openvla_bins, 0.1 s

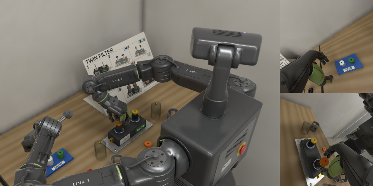R -91 119 1323, 0 79 62, 99 7 -8, 39, tips 15 19 124, 23 74 125, 7 74 125, -10 40 66, -21 40 59. L -371 221 1151, -1 78 62, 84 35 -43, 47, tips 15 -16 124, 24 -78 125, 6 -77 125, -10 -40 66, -22 -39 60. Base. Camera 1862, 1 -78 -62

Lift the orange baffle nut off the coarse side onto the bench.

128 128 128 128 159 153 105 128 128 128 128 128 128 128 128 128 128 128 128 128 128 128 128 128 128 128 128 128 125 128 128 128 128 128 128 128 128 128 128 128 128 128 128 128 128 128 128
